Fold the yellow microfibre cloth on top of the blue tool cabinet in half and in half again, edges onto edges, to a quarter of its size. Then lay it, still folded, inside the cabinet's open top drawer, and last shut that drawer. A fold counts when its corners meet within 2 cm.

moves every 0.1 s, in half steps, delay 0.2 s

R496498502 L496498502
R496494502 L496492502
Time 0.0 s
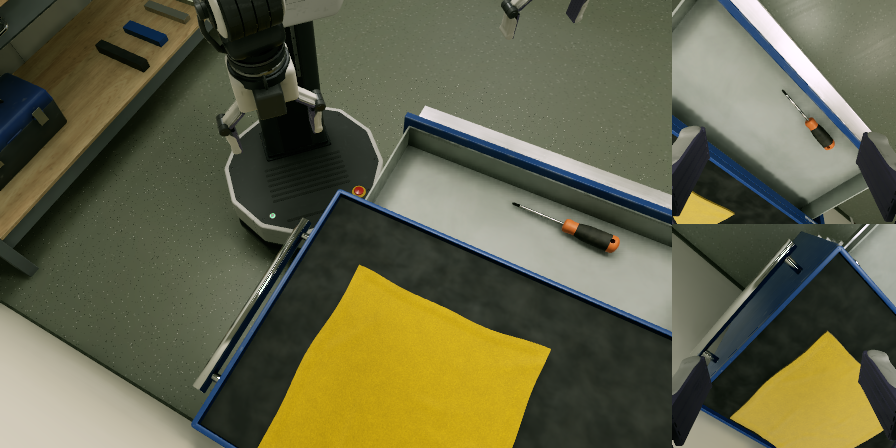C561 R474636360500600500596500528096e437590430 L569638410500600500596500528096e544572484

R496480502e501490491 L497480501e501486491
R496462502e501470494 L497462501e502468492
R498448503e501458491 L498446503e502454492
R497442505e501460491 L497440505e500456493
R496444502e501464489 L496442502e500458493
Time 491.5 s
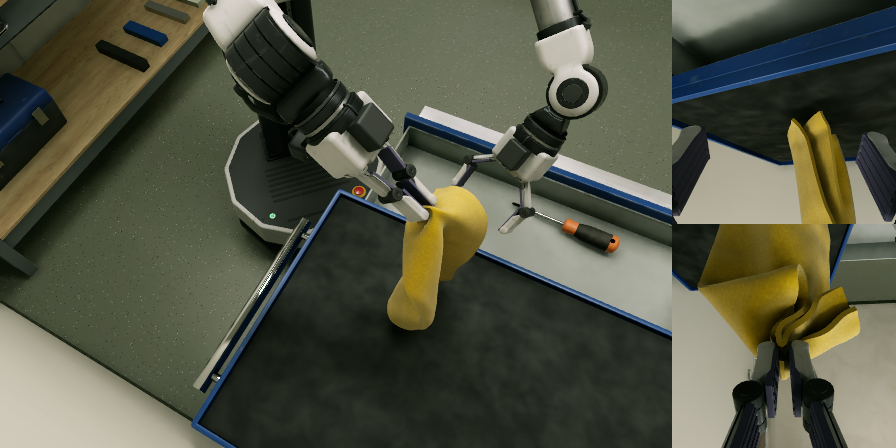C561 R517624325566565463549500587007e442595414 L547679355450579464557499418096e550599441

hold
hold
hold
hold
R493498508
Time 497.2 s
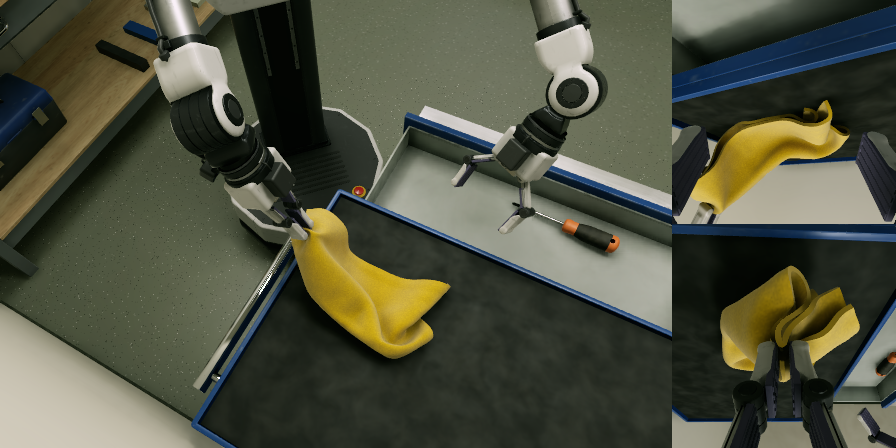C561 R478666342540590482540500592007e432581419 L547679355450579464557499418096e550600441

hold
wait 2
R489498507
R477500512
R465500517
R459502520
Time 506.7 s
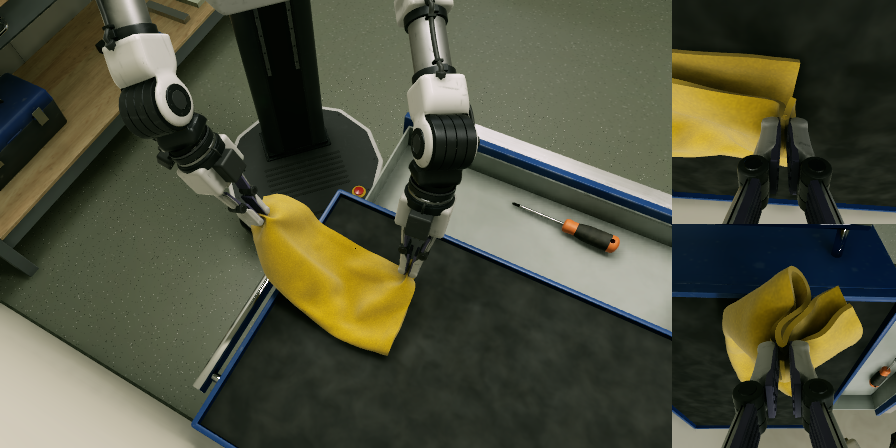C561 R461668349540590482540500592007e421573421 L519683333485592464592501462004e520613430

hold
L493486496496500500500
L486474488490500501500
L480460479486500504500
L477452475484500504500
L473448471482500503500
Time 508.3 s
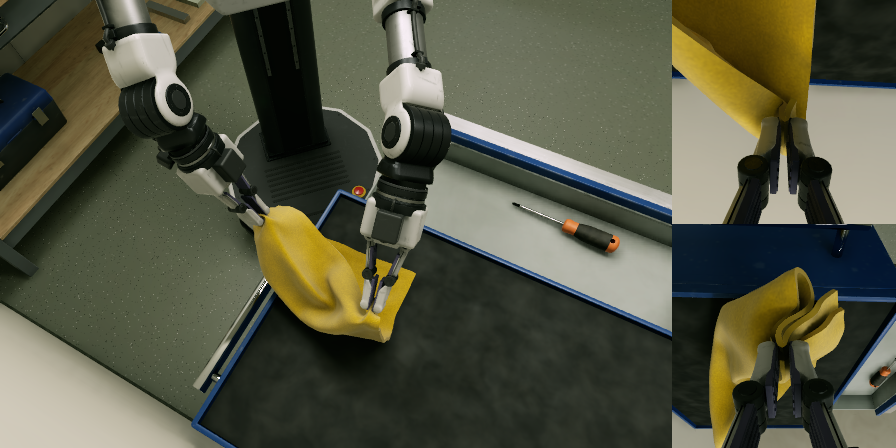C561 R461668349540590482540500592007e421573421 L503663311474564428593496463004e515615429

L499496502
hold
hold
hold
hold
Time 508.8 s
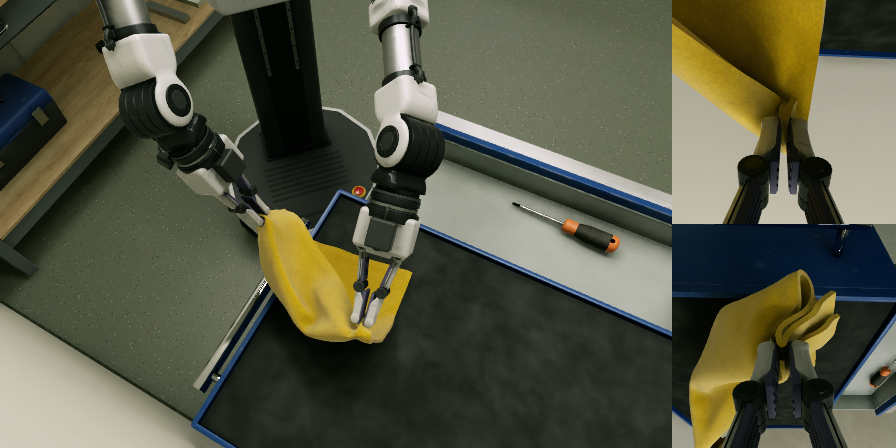C561 R461668349540590482540500592007e421573421 L501661307472556422593495464004e515619428

hold
L502498513
hold
hold
L501498510
hold
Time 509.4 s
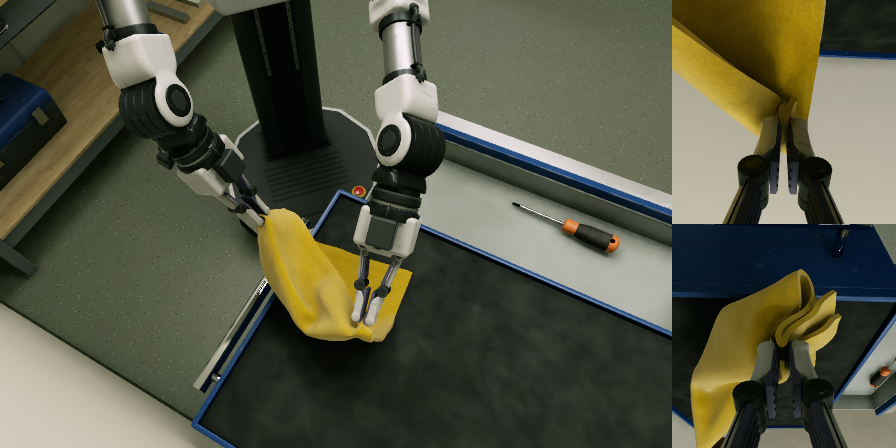C561 R461668349540590482540500592007e421573421 L501661307472556422593495464004e515618428

hold
hold
L508510518506500497500
L515522530515498495500
L524536543524498491500
L527544550530498487500
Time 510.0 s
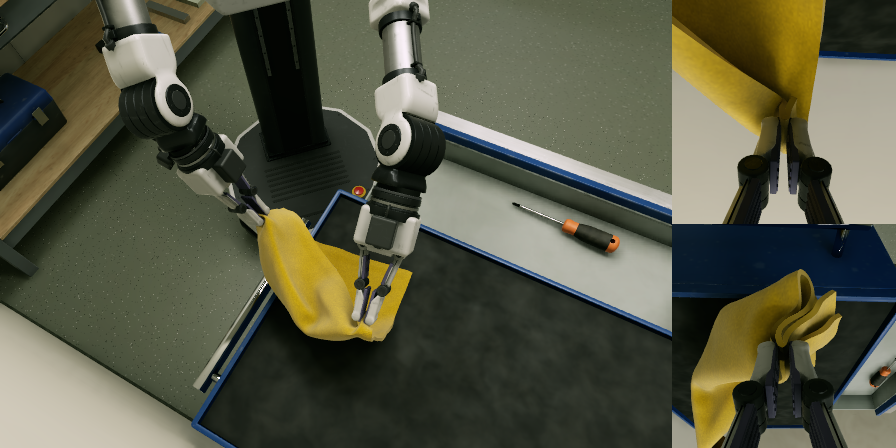C561 R461668349540590482540500592007e420573421 L501662308473557423593495464004e515617429

L529548554534498485500
L529550554535498483500
L528546551530500487500
L524546546527500493500
L522544542525500496500
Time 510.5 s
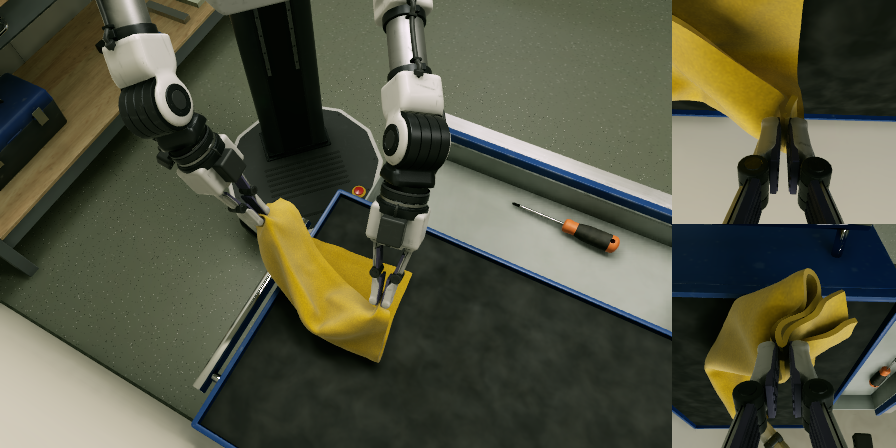C561 R461668349540590482540500592007e420573421 L508672318481576438593494464004e515614429

L520544541525502496500
L521538540523502497500
L520538541522502499500
L518532538514500499500
L513524533508500498500
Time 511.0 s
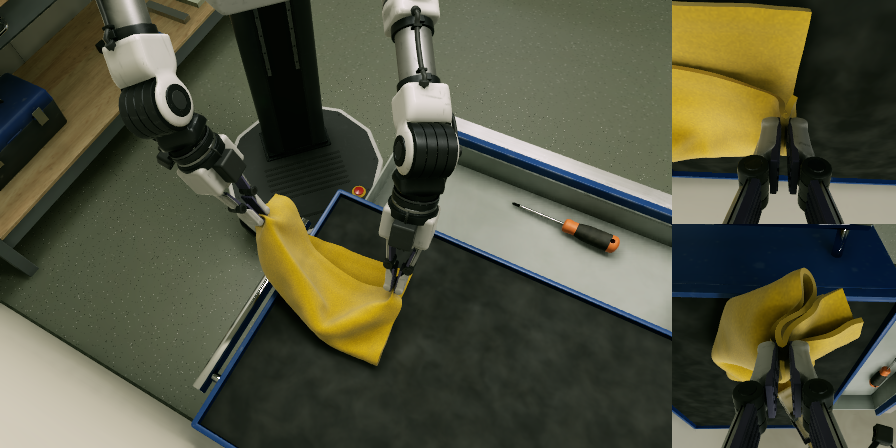C561 R461668349540590482540500592007e420573421 L513684327484589457593498462004e518617429

L508516526
L504510521
L504504514
hold
hold
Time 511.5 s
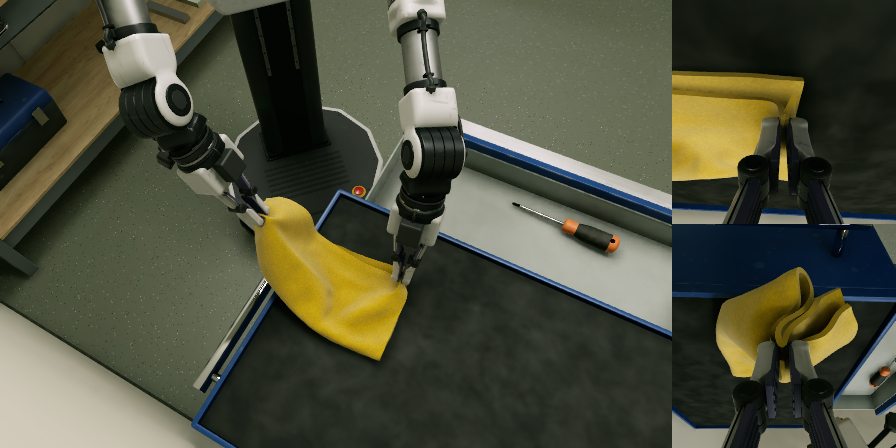C561 R461668349540590482540500592007e420573421 L517690334485592463593500462004e519615429

hold
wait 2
L497496501
hold
L499498502
hold
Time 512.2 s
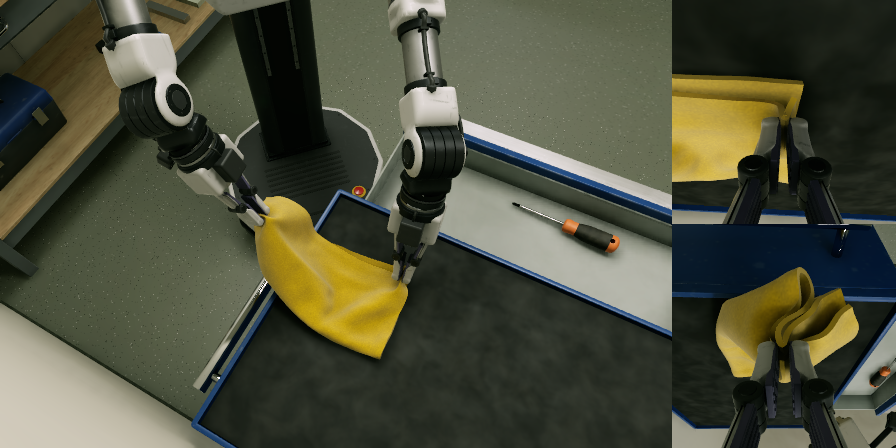C561 R461668349540590482540500592007e420573421 L517690334485592463593500462004e519614429

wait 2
L501500505
L504502509
L506504510
L507504511
L506508513
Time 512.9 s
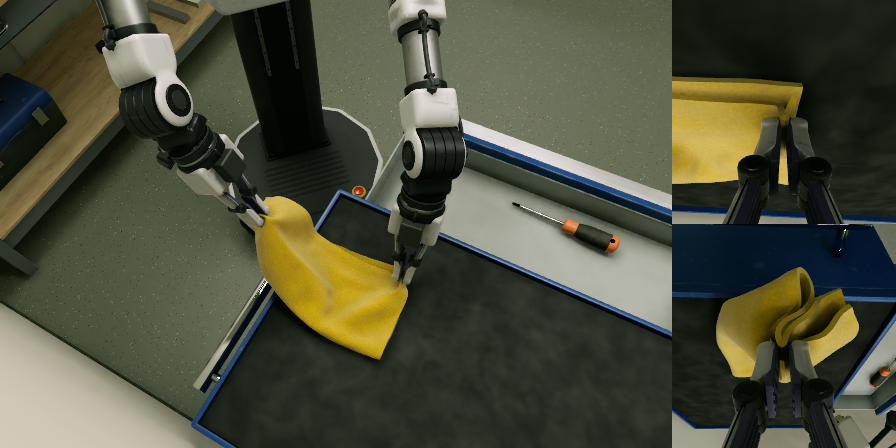C561 R461668349540590482540500592007e421573421 L517691334485592463593500462004e519615429

L506508513
L506506510
L505504507
hold
hold
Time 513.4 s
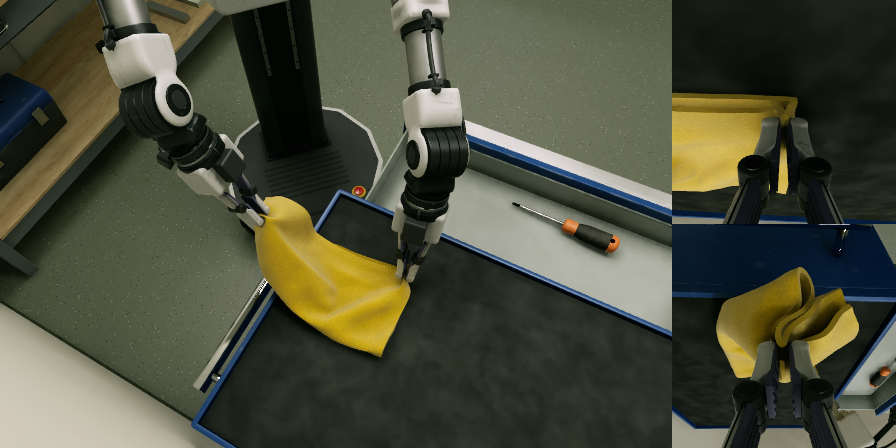C561 R461668349540590482540500592007e420573421 L519692335485592463593500462004e520613430

hold
L500498504500500500512
L501500505500500500519
L505500503
L512500500500500500508
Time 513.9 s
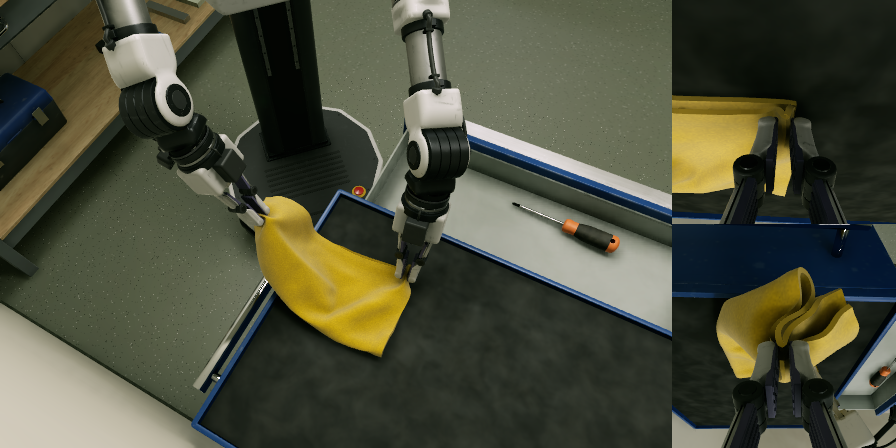C561 R461668349540590482540500592007e420573421 L519693336485592463593500462016e520613430

L514498499
L514498499
L509496501
hold
hold
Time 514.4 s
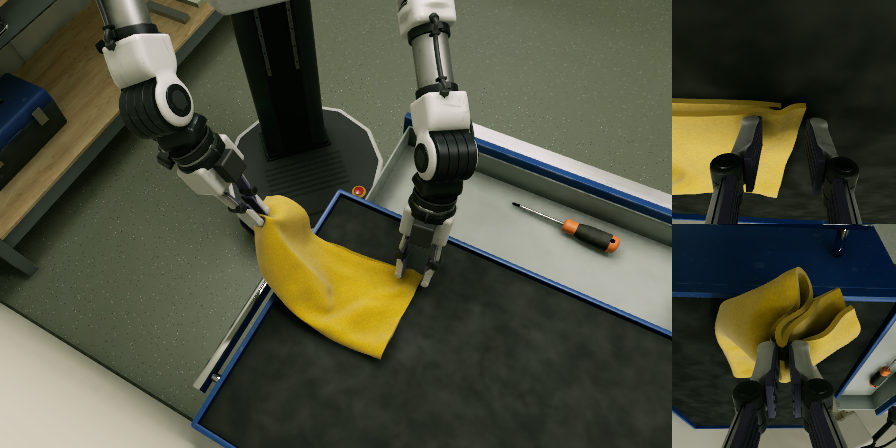C561 R461668349540590482540500592007e421573421 L522693335485592463593500462030e522615429

hold
L501486503500500500505
L503474502500500500510
L506466501
L508468502
L505478503
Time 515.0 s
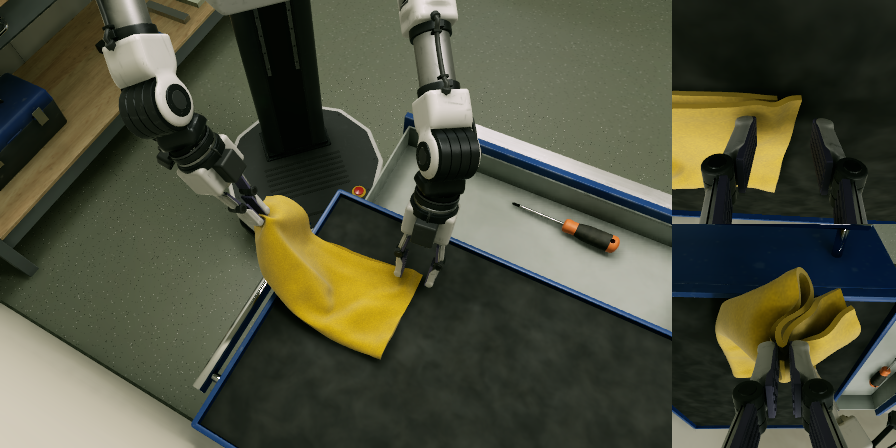C561 R461668349540590482540500592007e421573421 L522691334485592463593500462040e522615429

hold
hold
hold
R502482504498502499500 L505492512499504502510
R504464505498504496500 L511486520496508502526
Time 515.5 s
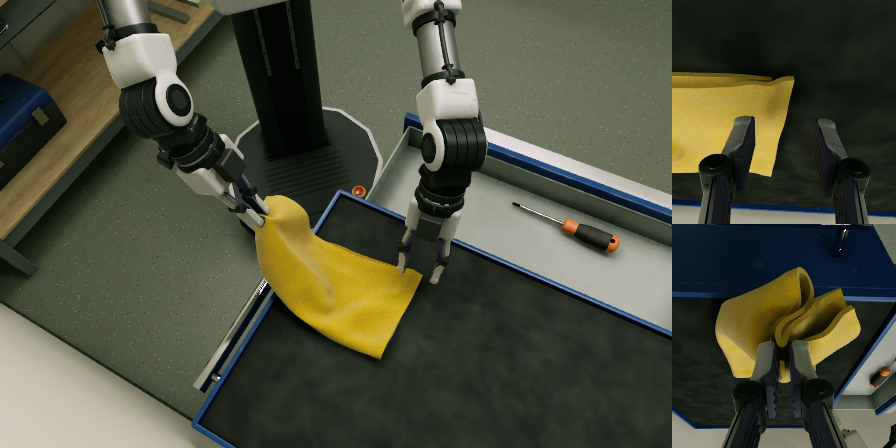C561 R461668349540590482540500592007e420573421 L523687334485592463593500462040e523613430

R507442508497504494500 L517476531495510501500
R508432509498506492500 L519474536494512503519
R507428508498506492500 L520472537495514504500
R508428507495506493500 L521474535495514504519
R507428504495506493500 L525476533495514504500
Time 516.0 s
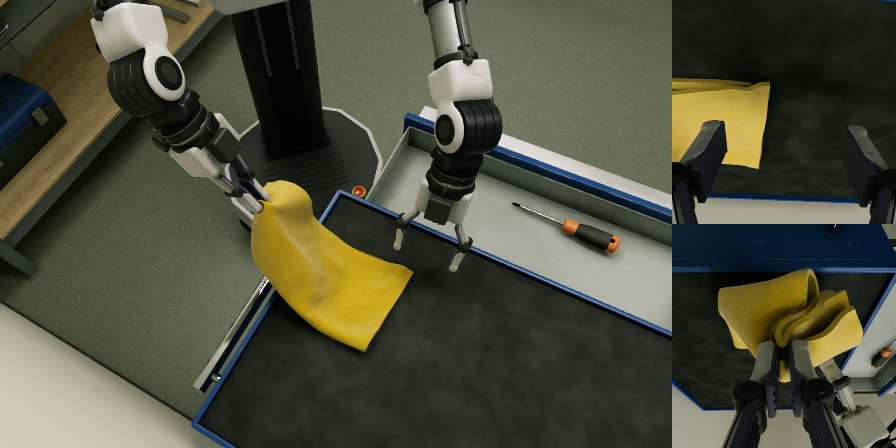C561 R462656350543588479544500590007e419568426 L526683339481590461589500455081e524605433

R505430507497506494500 L525480533494514503500
R501432510499504495500 L529484530494518503500
R501434510498502496500 L530488529493520505500
R499436509498500496500 L532492528493520508500
R499438511 L535494527493520508500
